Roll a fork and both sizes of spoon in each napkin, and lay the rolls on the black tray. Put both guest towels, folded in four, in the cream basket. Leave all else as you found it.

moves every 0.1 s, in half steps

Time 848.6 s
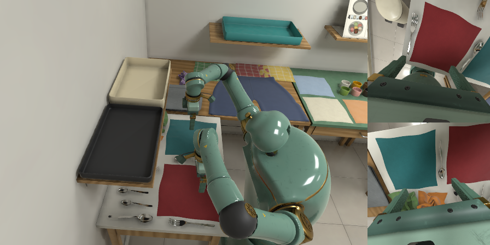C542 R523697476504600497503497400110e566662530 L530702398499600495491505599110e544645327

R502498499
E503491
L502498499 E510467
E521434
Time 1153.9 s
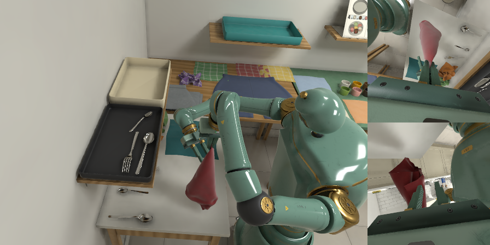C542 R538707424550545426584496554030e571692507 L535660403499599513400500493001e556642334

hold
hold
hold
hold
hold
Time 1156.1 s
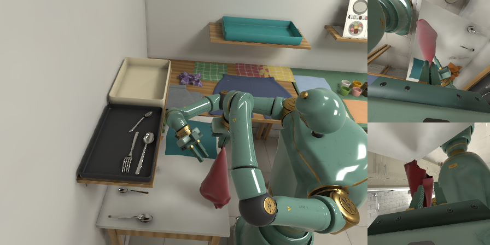C542 R536706424562557446562506578026e562681495 L544662405499599513400500493001e557641333

hold
hold
hold
hold
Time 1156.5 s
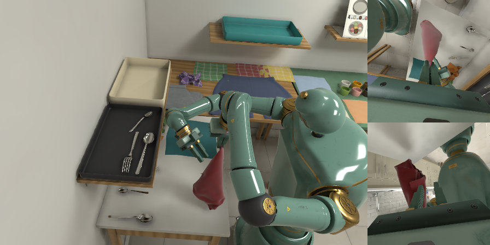C542 R536707424562557446562505578026e562681496 L544662405499599513400500493001e557641333

hold
hold
hold
hold
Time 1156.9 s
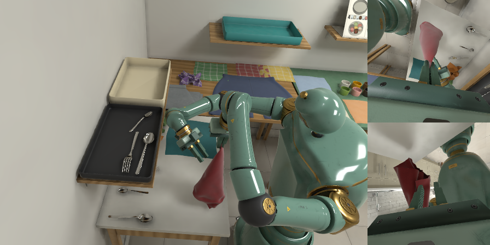C542 R536707424562557446563505578026e562681496 L544662405499599513400500493001e557641333

hold
hold
hold
hold
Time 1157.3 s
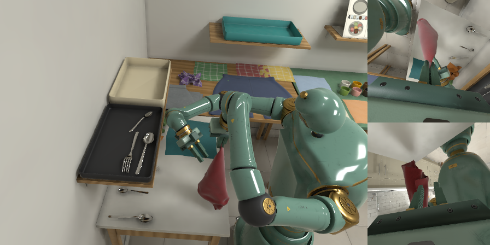C542 R536707424562557446563505578026e563681496 L544662405499599513400500493001e557641333

hold
hold
hold
hold
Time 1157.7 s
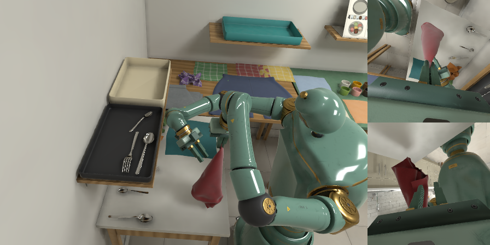C542 R536707424562557446563505578026e563681496 L544662405499599513400500493001e557641333

hold
hold
hold
hold
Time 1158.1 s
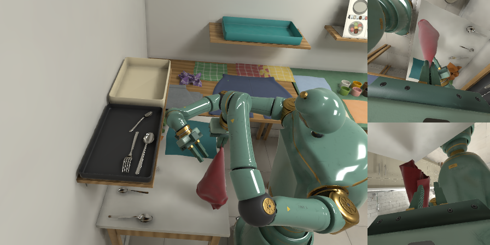C542 R536707424562557446563505578026e563681496 L544662405499599513400500493001e557641333

hold
hold
hold
hold
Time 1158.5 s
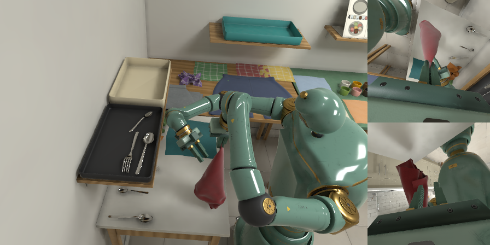C542 R536707424562557446563505578026e563681496 L544662405499599513400500493001e557641333

hold
hold
hold
hold
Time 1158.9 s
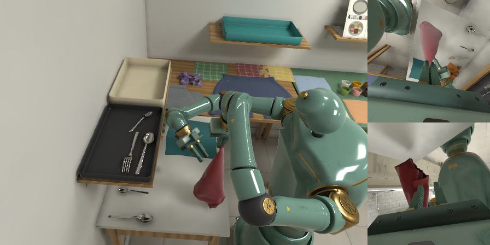C542 R536707424562557446563505578026e563681496 L544662405499599513400500493001e557641333

hold
hold
hold
hold
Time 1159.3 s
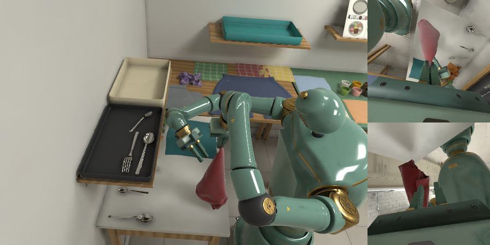C542 R536707424562557446563505578026e563681496 L544662405499599513400500493001e557641333

hold
hold
hold
hold
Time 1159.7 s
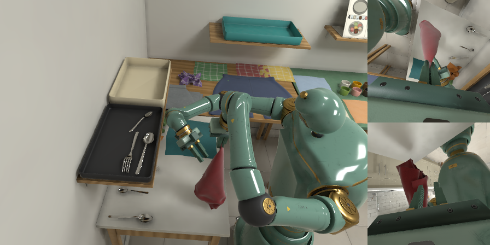C542 R536707424562557446563505578026e563681496 L544662405499599513400500493001e557641333

hold
hold
hold
hold
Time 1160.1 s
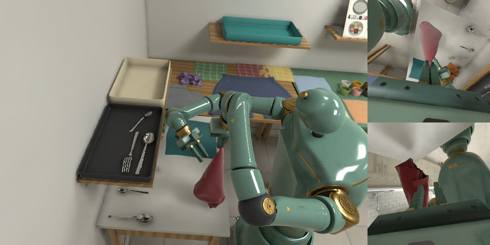C542 R536707424562557446563505578026e563681496 L544662405499599513400500493001e557641333

hold
hold
hold
hold
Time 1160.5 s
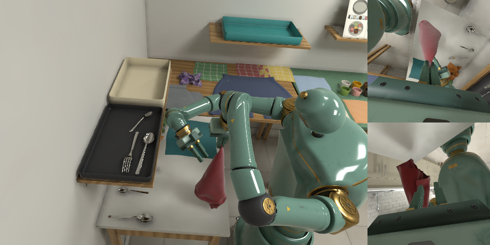C542 R536707424562557446563505578026e563681496 L544662405499599513400500493001e557641333

hold
hold
hold
hold
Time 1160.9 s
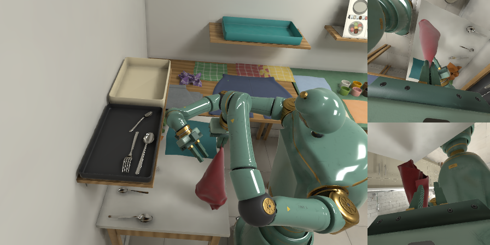C542 R536707424562557446563505578026e563681496 L544662405499599513400500493001e557641333

hold
hold
hold
hold
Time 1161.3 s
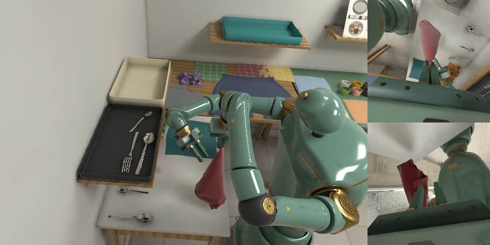C542 R536707424562557446563505578026e563681496 L544662405499599513400500493001e557641333

hold
hold
hold
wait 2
R508500499 L506498502
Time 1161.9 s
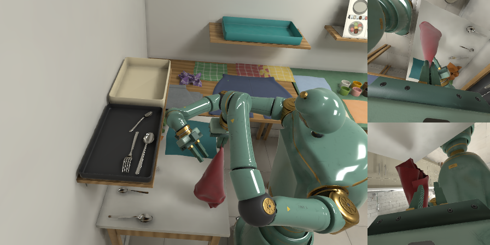C542 R536707424562557446563505578026e563681496 L544662405499599513400500493001e557641333

R516500501 L514500501
R528500504 L524500502
R532498506500498500500 L530498502
R528498504502490504500 L530498504
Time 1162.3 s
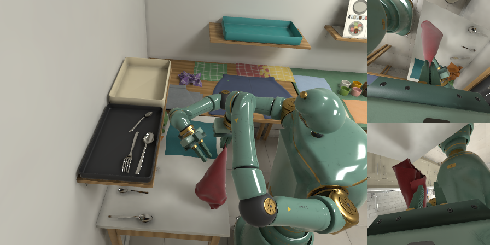C542 R540707425562558447562505578026e564683500 L548662406499599513400500493001e557640333

R518498501503482510500 L526500504
R510496497503476512500 L522500503
R504494496505472514500 L520500503
R500494496505470516500 L520500503
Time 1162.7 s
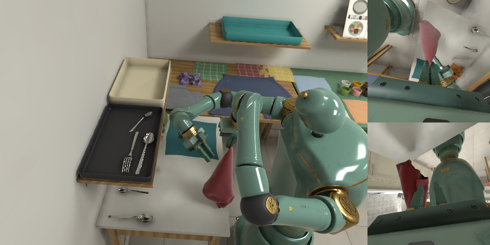C542 R543706425565564458548508587026e562678496 L553662407499599513400500493001e558639333

R498496494505470516500 L518502503
R497500488505470516500 L514500503
R499502480505470516500 L508500501
R498502472505470516500
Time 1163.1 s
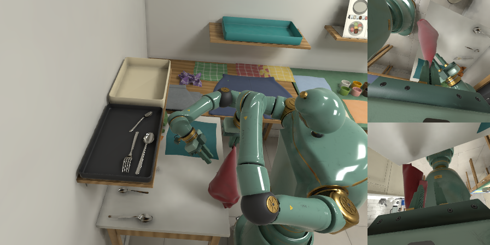C542 R542706423565571473529509595026e559670487 L555662407499599513400500493001e558639333

R498502468505470516500 L502498500
R496502468505470518500 L502498500
R496502470503472516500
R496502476503478512500
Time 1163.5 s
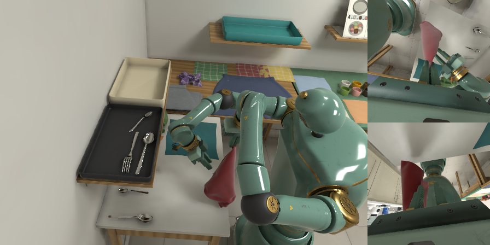C542 R541706416560579490506508599026e557664475 L556662407499599513400500493001e558639333

R499502484503486508500
R501502492
R502500498500498502500
hold
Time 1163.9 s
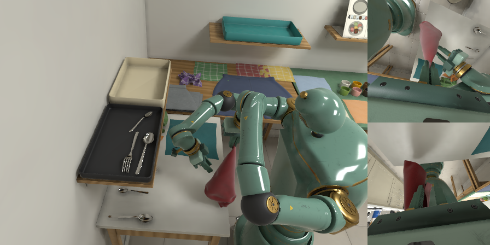C542 R541707413557582496497507600026e557662471 L556662407499599513400500493001e558639333

hold
hold
hold
hold
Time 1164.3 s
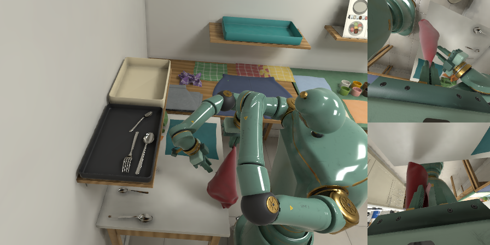C542 R541707413557582496497507600026e557662471 L556662407499599513400500493001e558639333

hold
hold
hold
hold
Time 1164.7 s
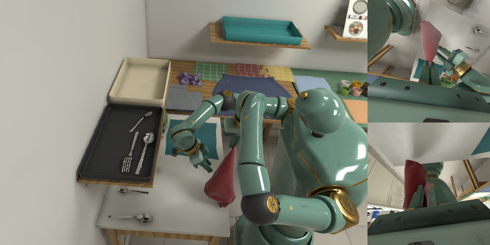C542 R541707413557582496497507600026e557662471 L556662407499599513400500493001e558639333

hold
hold
hold
hold
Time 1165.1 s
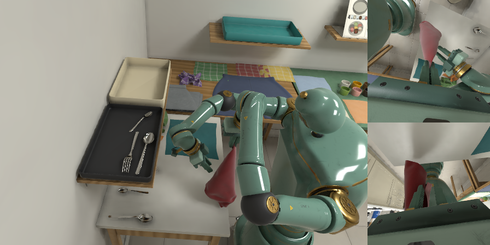C542 R541707413557582496497507600026e557662471 L556662407499599513400500493001e558639333

hold
hold
hold
hold
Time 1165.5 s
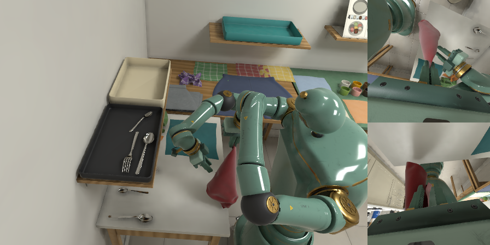C542 R541707413557582496497507600026e557662471 L556662407499599513400500493001e558639333

hold
hold
hold
hold
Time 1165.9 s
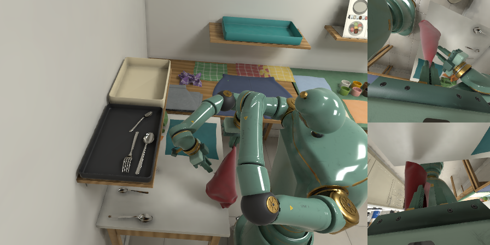C542 R541707413557582496497507600026e557662471 L556662407499599513400500493001e558639333

hold
hold
hold
hold
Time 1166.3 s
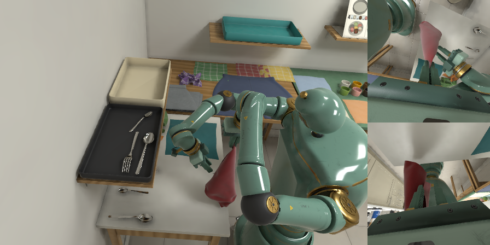C542 R541707413557582496497507600026e557662471 L556662407499599513400500493001e558639333

hold
hold
hold
hold
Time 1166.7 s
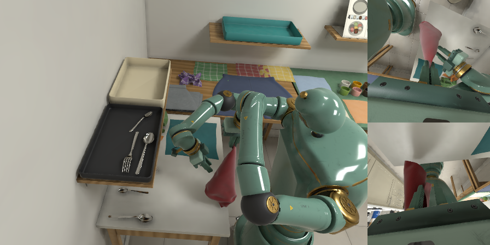C542 R541707413557582496497507600026e557662471 L556662407499599513400500493001e558639333

hold
hold
hold
hold
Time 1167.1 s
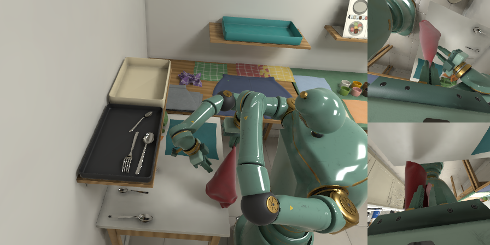C542 R541707413557582496497507600026e557662471 L556662407499599513400500493001e558639333

hold
hold
hold
R506504500
R510508497
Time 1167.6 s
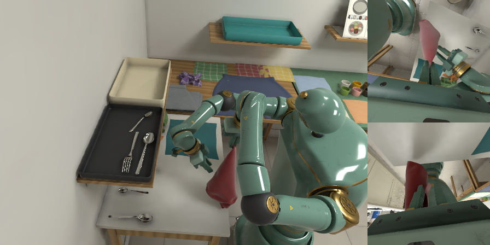C542 R541708413557582496497507600026e557663471 L556662407499599513400500493001e558639333

R516514499
R520520499
R524522498
R524522496
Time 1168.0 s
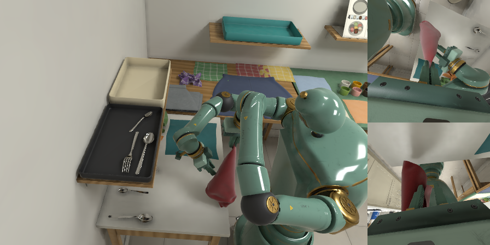C542 R546712413557582496497507600026e557666474 L556662407499599513400500493001e558639333

R522520497
R520518499
R516514499
R512508499
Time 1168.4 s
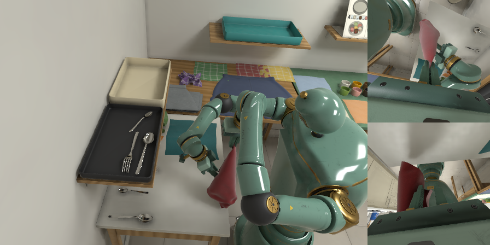C542 R549715412557582496497507600026e557670476 L556662407499599513400500493001e558639333

R508504499
hold
hold
hold
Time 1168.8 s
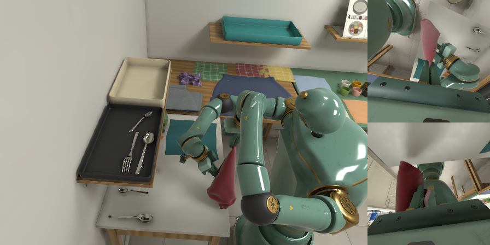C542 R550716412557582496497507600026e557671477 L556662407499599513400500493001e558639333

R502498500500500500493
hold
R500500500500500500493
R500500500
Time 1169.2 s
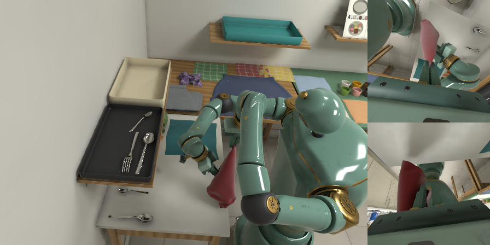C542 R550716412557582496497507600014e557671477 L556662407499599513400500493001e558639333

R502498500500500500495
R502498500
R500498500500500500497
R500500500
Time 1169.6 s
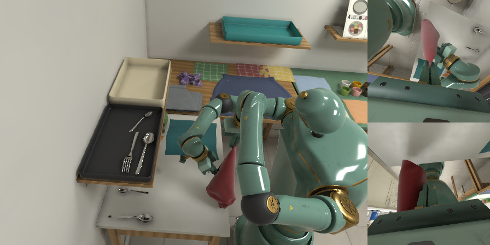C542 R550716412557582496497507600002e557670477 L556662407499599513400500493001e558639333

R502500500500500500497
hold
hold
R500498500500500500504
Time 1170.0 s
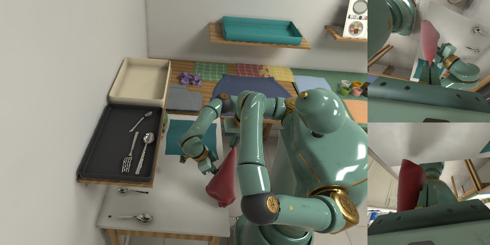C542 R550716412557582496497507600002e557671477 L556662407499599513400500493001e558639333

hold
hold
hold
hold
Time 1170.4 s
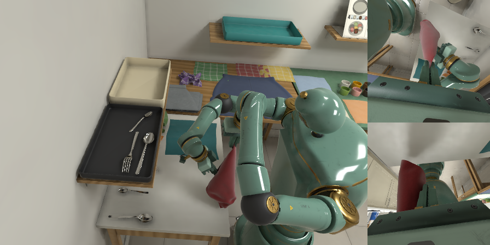C542 R550716412557582496497507600002e557670477 L556662407499599513400500493001e558639333

hold
hold
R502500500
hold
hold
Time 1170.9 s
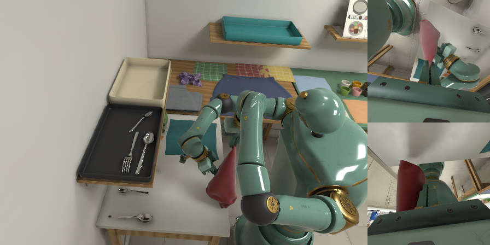C542 R550716412557582496497507600002e557671477 L556662407499599513400500493001e558639333

hold
hold
hold
hold
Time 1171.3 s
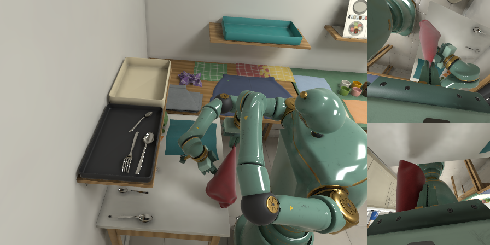C542 R550716412557582496497507600002e557671477 L556662407499599513400500493001e558639333

R502496502500504502500 L500500498502492500500
R502494506502508504500 L500500496502486498500
R503492510502512504500 L500498494504478498500
R503490514502516506500 L497496492504470496500
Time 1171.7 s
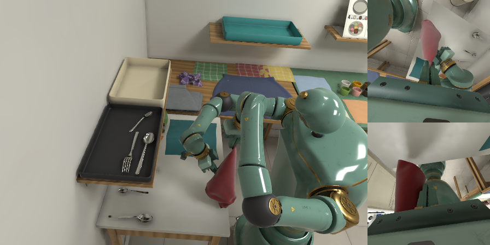C542 R550715414554584493503506600002e558671480 L555662406499599515402502480001e559638331

R505490516502518506500 L497498490506464494500
R503490518502518506500 L497498490506464494500
R501488516502520506500 L497500486506464496500
R501488514504520506500 L499500486506464496500
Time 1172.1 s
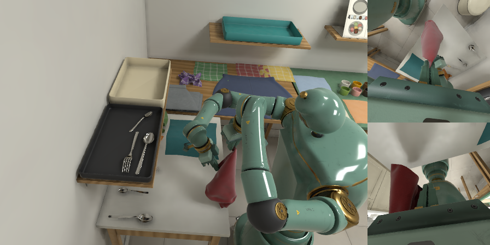C542 R550712417549586488517504598002e559672487 L554663403498598519411507455001e560637327

R501488516505518508500 L499500488506464496500
R503488518503518508500 L499498490506464494500
R503486518502520506500 L497498488506464494500
R503488516502520506500 L497498488504464494500
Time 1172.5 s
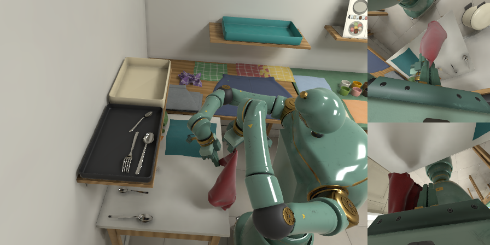C542 R550710421542589483531503595002e561672494 L554662401497597522426513434001e563635323

R501488516502518506500 L497500488504464496500
R501488518502518506500 L497500488506464496500
R503488516504520506500 L497498488506466494500
R503488514502520506500 L495500488506466494500
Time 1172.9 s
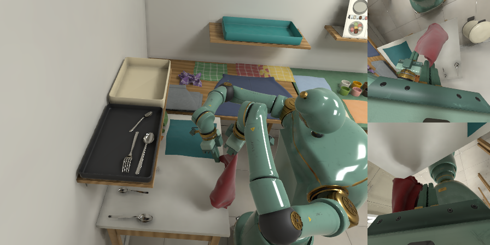C542 R551708425535591480544503590002e564672500 L553663398495597525447518417001e565633319

R501484514502520504500e512508523 L495502490508464493500
R499482514500520504500 L495504490510464493500
R499482512500520504500 L495504488509466491500
R497482510500520504500 L497504488509466491500
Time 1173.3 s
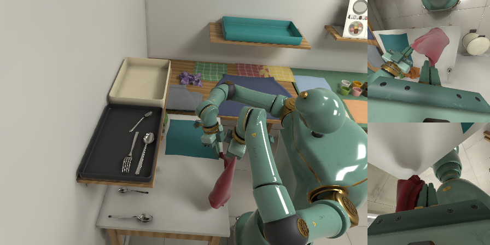C542 R550705427530592475555504583002e566673505 L552664396493595529468526409001e567633315

R497482510500522502500 L495504488507466491500
R497482512500522502500 L495502488507466491500
R499482512500522504500 L495502490509466491500
R499482510500520504500 L495504488510466493500
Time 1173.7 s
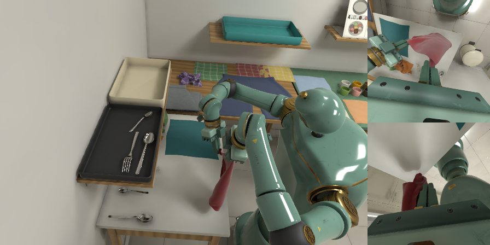C542 R550700430522593471569506572002e569672509 L550665393491594534497534406001e569634310

R499482510500520504500 L495504488510466493500
R499482512500520502500 L495502488507468491500
R499488508500512502500 L497500492504480494500
L500500498502492498500
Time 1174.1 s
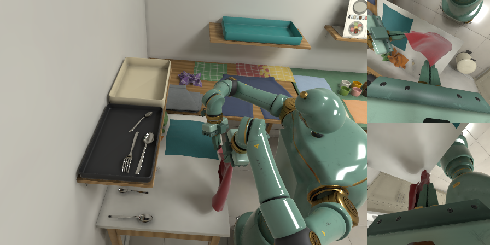C542 R549698432517593469577507564002e570672512 L549665391489593536515538409001e572634307

hold
R502500500
hold
R502500500500502500500
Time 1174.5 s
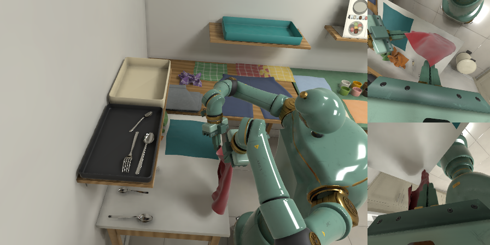C542 R549698432517593469577507564002e570672512 L549665391489592536516538409001e572634307

L500498500
hold
hold
hold
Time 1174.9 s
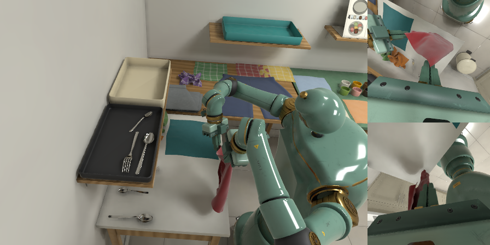C542 R549698432517593469577507563002e570672512 L549665391489592536516538409001e572634307

R498490506500508502500 L498502496504486498500e510494493
R497484510500518502500 L495504492508472493500
R499480512500522504500 L495502488509466491500
R499480512500520504500 L495504488509464491500
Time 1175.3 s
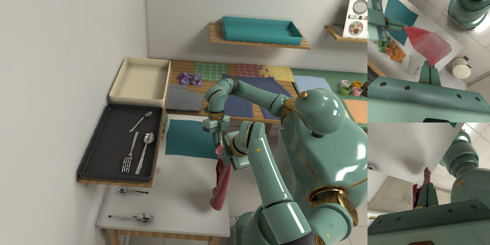C542 R549695434511594467584509553002e572671514 L548666389485591539535541416001e574634304

R497482510500520504500 L495504488507464491500
R495480508498522502500 L495504488507466491500
R495478508498522502500 L493504492509468489500
R494476506498522502500 L492506495509468487500
